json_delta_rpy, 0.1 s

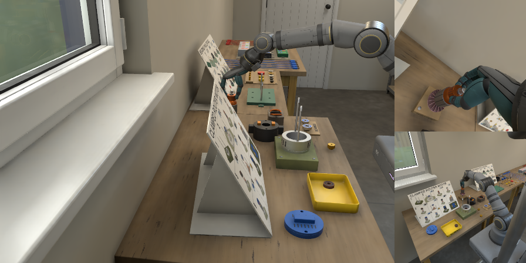R 666 -122 164, 0 0 -100, 98 -20 0, 24, tips 13 21 104, 18 57 105, 3 57 105. Base. Camera 572 1120 575, 16 -90 -40, -99 -17 -1

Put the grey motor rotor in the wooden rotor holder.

{"arm": {"position": {"x": 0.4, "y": 0.0, "z": -2.4}, "grip": 0.11}}
